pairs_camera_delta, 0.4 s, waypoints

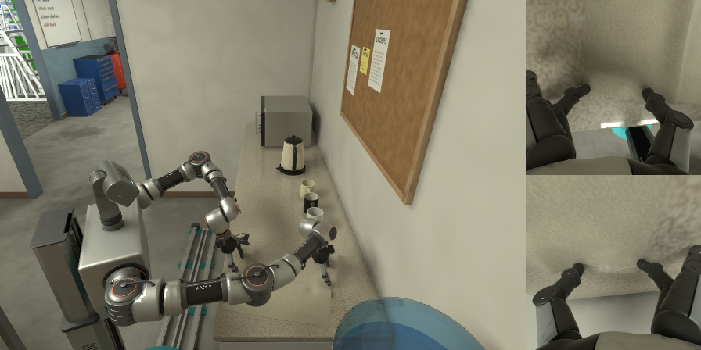R 268 400 1269, 37 84 40, 15 -48 87, 78, tips 0 -53 144, 23 101 131, 0 43 146, -23 102 130. L -101 374 1319, 37 84 40, -15 48 -87, 77, tips 0 53 144, 23 -102 129, 0 -42 146, -23 -100 132. Base. Camera 1877, 0 -88 -48

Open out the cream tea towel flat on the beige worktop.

R: position x=+3 y=-4 z=+13 rotation rx=-0.2 ry=+0.0 rz=-0.1 grip=-4 thumb thumb_x=+0 thumb_y=+8 thumb_z=+2 index index_x=+0 index_y=+1 index_z=-2 middle middle_x=+0 middle_y=+3 middle_z=+1 ring ring_x=+0 ring_y=+1 ring_z=-1 | L: position x=+1 y=-4 z=+13 rotation rx=-0.5 ry=+0.0 rz=+0.0 grip=-3 thumb thumb_x=+0 thumb_y=-6 thumb_z=+2 index index_x=+0 index_y=+0 index_z=+0 middle middle_x=+0 middle_y=-3 middle_z=+1 ring ring_x=+0 ring_y=-2 ring_z=-1
